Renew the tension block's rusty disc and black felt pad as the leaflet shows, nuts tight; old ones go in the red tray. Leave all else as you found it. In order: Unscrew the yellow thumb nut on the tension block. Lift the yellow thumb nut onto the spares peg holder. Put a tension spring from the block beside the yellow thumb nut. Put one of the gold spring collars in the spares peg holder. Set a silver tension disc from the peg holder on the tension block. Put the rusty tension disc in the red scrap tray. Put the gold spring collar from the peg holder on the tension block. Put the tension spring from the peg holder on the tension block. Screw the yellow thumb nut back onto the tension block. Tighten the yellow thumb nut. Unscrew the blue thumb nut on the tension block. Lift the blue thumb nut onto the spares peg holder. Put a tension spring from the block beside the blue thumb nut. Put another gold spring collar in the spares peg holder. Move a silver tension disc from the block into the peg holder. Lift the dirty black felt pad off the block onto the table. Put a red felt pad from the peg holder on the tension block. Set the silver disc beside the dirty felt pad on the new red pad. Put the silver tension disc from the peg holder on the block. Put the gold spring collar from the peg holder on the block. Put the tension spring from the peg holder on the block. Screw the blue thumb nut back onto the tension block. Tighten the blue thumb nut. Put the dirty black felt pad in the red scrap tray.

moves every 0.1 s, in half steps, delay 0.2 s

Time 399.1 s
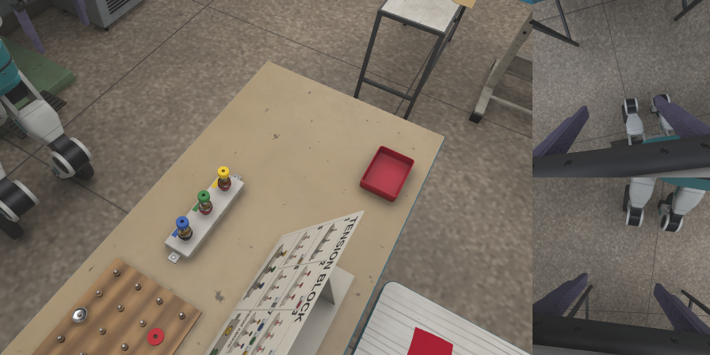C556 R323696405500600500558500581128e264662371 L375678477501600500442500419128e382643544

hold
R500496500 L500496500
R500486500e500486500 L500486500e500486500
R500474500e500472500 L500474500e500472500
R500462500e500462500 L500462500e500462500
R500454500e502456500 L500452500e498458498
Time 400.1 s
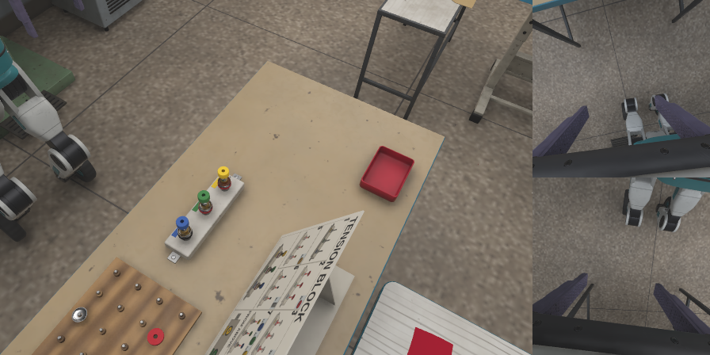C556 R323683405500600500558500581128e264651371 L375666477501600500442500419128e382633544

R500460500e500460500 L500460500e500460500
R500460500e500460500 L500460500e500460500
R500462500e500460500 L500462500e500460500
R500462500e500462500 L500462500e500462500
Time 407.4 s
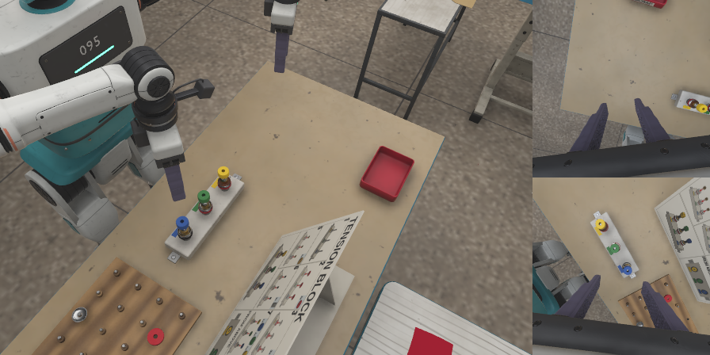C556 R461675367500600499528500404080e399603325 L514676456500600500488500401052e494626527

R527526537500588500494 L502502502502500500503
R528528539500590500500
R530532541500588498494
R527534543500588498500e534486549
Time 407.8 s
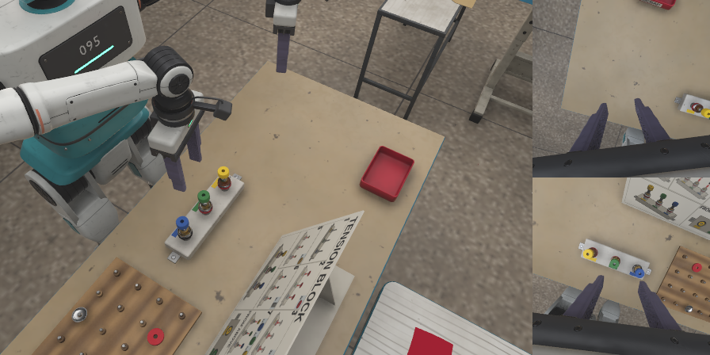C556 R466680375499600500462499408067e406600333 L514678458501600500490500401052e493627528

R527532543500588500494e533486554 L500498500500500500495
R528532541500588500500 L500500500
R528534541500588498493
R528534539500588498500 L500500500498500500505
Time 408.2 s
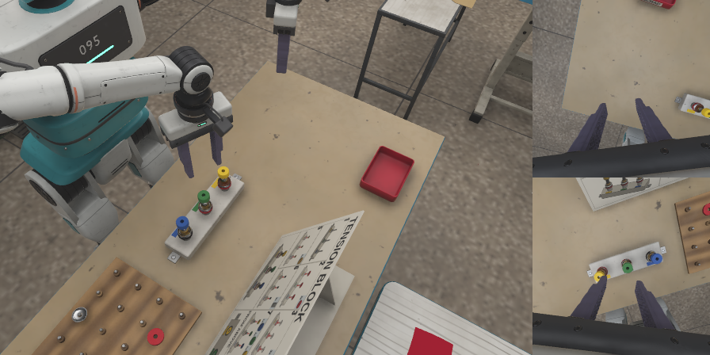C556 R472688384499600500412499452055e415597343 L514678458500600501490501401055e494627528

R527534537500582498500 L500500500
R520538529500562500500 L500500500500500500500
R512542519500540500500
R507536508500522498500
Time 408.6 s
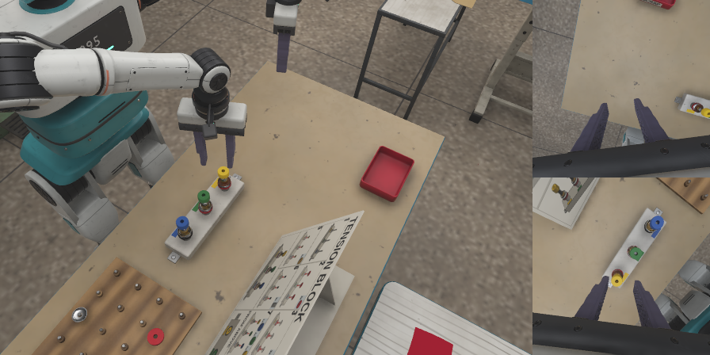C556 R478695393500600500401500516048e422597355 L515678458501600500490500401050e493627528

R503524503500506498503
R500512500500500500500
R500504500
R500500500500500500495
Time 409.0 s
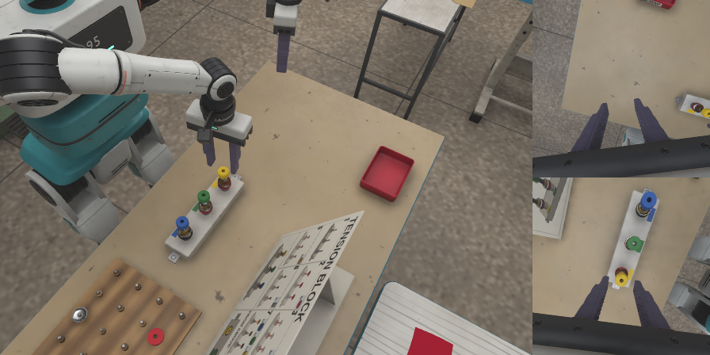C556 R480703396500600500406500535048e425600359 L514678458501600500490500401050e493627528

R500500500
hold
hold
hold
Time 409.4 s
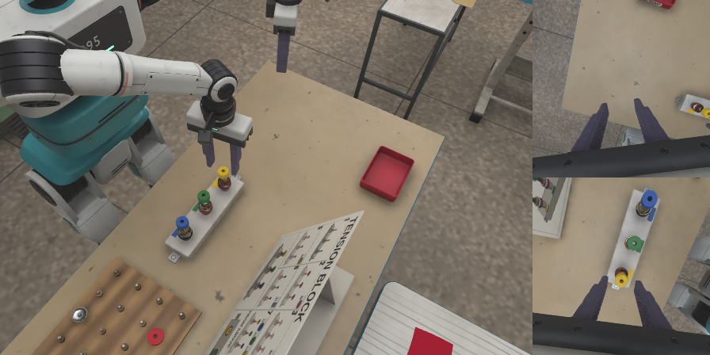C556 R480703396500600500406500535046e426600359 L514678458500600500490500401050e493627528

hold
R500504500500504500500
R500508500500508500503
R500514500500516500500
R500520498500522500497
R498524498500524500500
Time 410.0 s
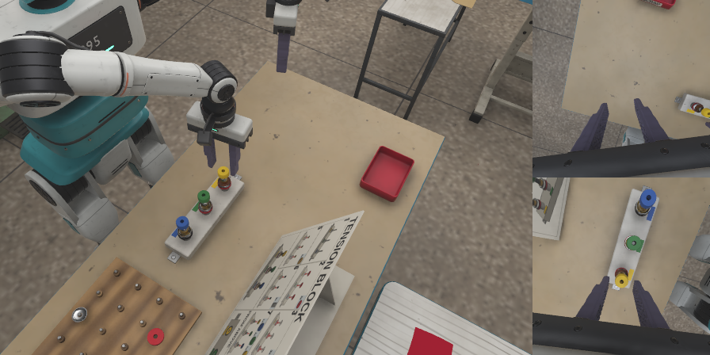C556 R480704396500600500408500538046e426601360 L514678458500600500490500401050e493627528

R498522500500524500500
R500516502500518500500
R500510502500512500500
hold
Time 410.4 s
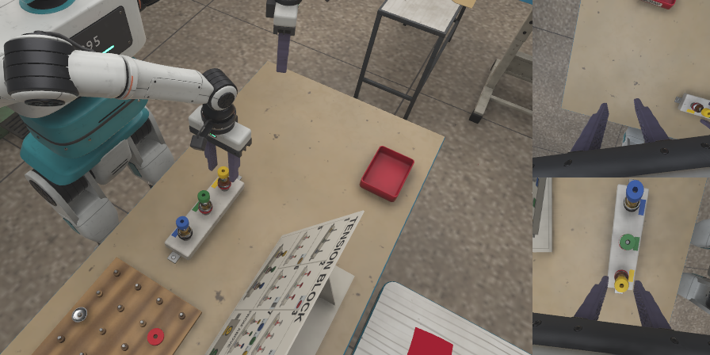C556 R480709395500600500416500554043e427602361 L515678458500600500490500401050e493627528

hold
hold
R500500500500500500472
hold
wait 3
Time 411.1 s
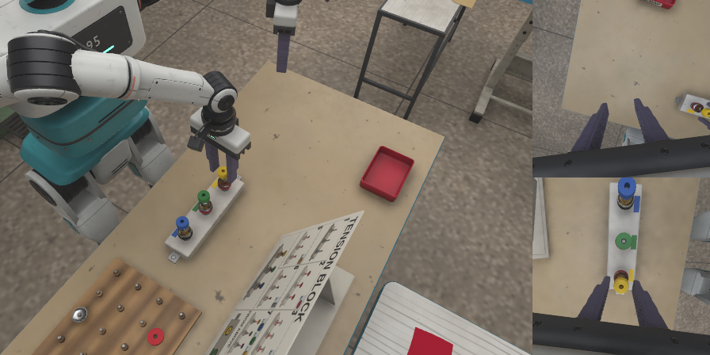C556 R480710396500600500419500558043e428602362 L514678458500600500490500401050e493627528

hold
hold
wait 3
R500500500500488500500
R500500500500476500500
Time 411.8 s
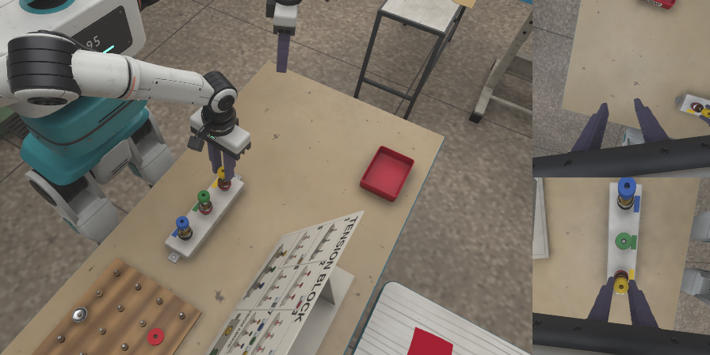C556 R480710396500600500419500558027e428602362 L514678458500600500490500401050e493627528

R500500500500468500500
R500500500500462500500
R500500500500452500500
R500500500500440500500
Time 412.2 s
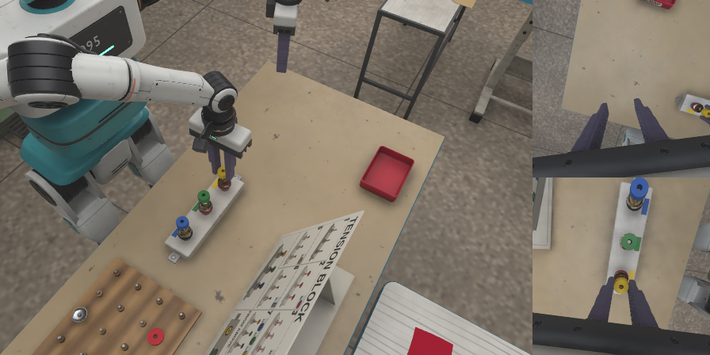C556 R480710396500600500411500545027e428603361 L514678458500600500490500401050e493627528

R500500500500426500500
R500500500500414500500
R500500500500406500500
R500500500500402500500
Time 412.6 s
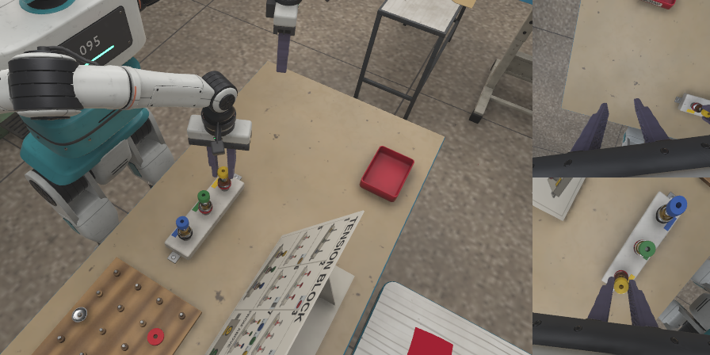C556 R480710395500600500400500501027e428606357 L515678458500600500490500401050e493627528

R500498500500400500500
R500498500502400500500
R500498500502400500500
R500498500500402500500
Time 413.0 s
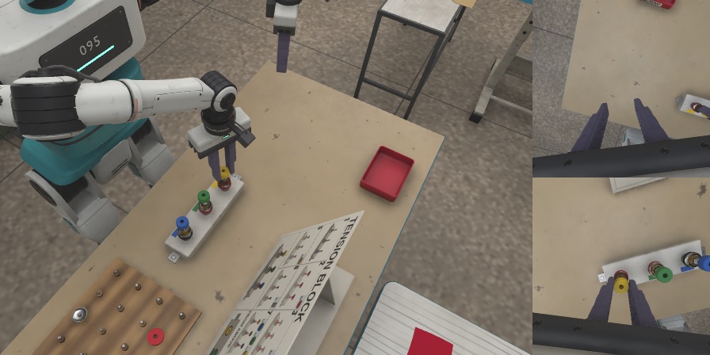C556 R480710395500600499425500434027e428611352 L515678458500600500490500401050e493627528

R500500500500412500500
R500500500500424500500
R500500500500438500500
R500498500500450500500
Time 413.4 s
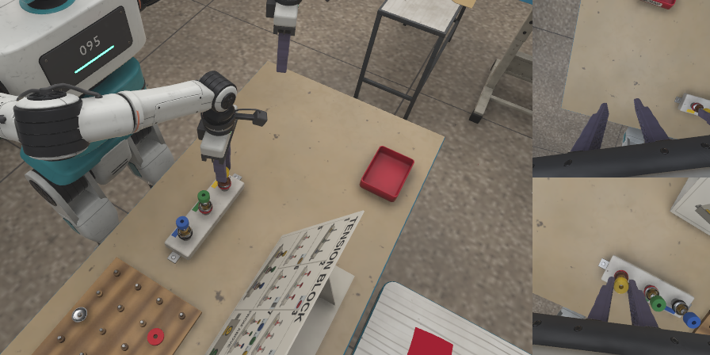C556 R481710395500600500488500401027e429616348 L515678458500600500490500401050e493627528

R500498500500462500500
R500498498500472500500e500500500
R500498498500484500500e500496502
hold
